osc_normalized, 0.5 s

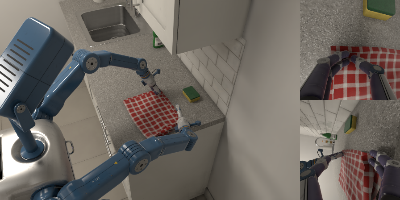R 747 154 976, 31 88 -36, 17 -42 -89, 94, tips 0 -57 146, 12 56 147, -12 54 147. L 724 394 935, 42 -17 -89, 4 -98 21, 2, tips 0 10 145, 12 -10 146, -12 -8 146. Camera 253 -686 2095, 25 65 -72, 93 -38 -2

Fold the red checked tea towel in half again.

[0.002, -0.004, 0.001, 0.001, -0.004, 0.000, -0.62, 0.000, 0.000, 0.000, 0.000, 0.000, 0.000, 0.000, 0.012, -0.003, -0.001, 0.013, -0.005, 0.000, 0.000, 0.000, 0.92, 0.000, 0.000, 0.000, 0.000, 0.000, 0.000, 0.000, -0.027, 0.006]
